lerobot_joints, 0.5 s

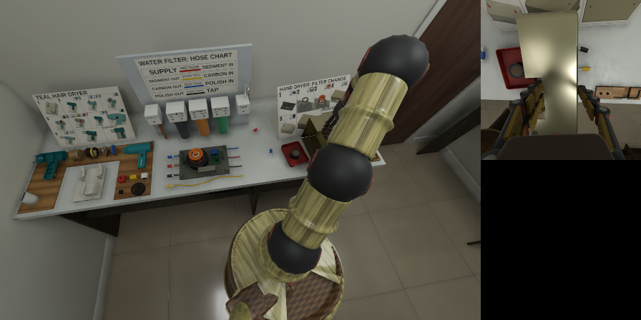R joints 62 33 18 85 0 44 -44, 337 -569 194, 0 0 -100, -31 -95 0, 65. Torso joints 414. Head -32 59. Camera 34 147 991, 44 -27 -86, -52 -85 0
{"j1.pos": 61.7, "j2.pos": 33.2, "j3.pos": 17.7, "j4.pos": 84.7, "j5.pos": 0.0, "j6.pos": 44.2, "j7.pos": -43.5, "grip.pos": 49, "t1.pos": 414.2, "pan.pos": -31.6, "tilt.pos": 58.9}

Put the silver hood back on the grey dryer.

{"j1.pos": 60.1, "j2.pos": 27.7, "j3.pos": 16.4, "j4.pos": 87.1, "j5.pos": -1.0, "j6.pos": 47.9, "j7.pos": -42.0, "grip.pos": 42, "t1.pos": 414.4, "pan.pos": -31.6, "tilt.pos": 58.9}
